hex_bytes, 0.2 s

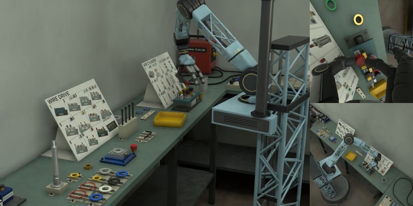R 201 688 2762, 16 97 -16, 67 -23 -70, 23, tips 0 -27 158, 30 95 176, 0 19 160, -30 94 175. Base. Camera 809, 0 28 96, 100 1 0

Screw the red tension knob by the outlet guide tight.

8067F87A57F0873612D588007EC8028008008008008147F6800808811800800800
